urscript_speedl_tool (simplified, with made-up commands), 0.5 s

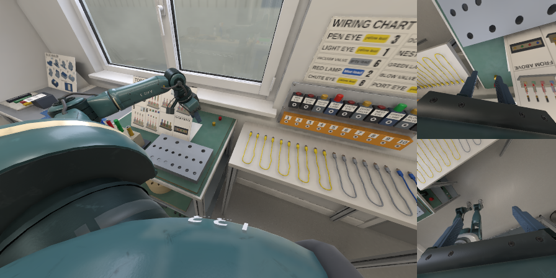R 481 83 -10, 0 100 0, 79 0 -61, 110. L -59 382 540, 28 93 22, -61 0 79, 40. Base. Head 38 44. Camera 582, 0 70 72, 100 0 0

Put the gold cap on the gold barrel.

right: speedl(in_tool([0.000, 0.000, 0.000, 0.00, 0.00, 0.00]), a=5)
right: rq_move(0)
left: speedl(in_tool([-0.153, 0.029, 0.176, -0.27, -0.21, -0.58]), a=5)
left: rq_move(162)
set_base([0.000, 0.000, 0.000])
set_head([0.00, 0.00])
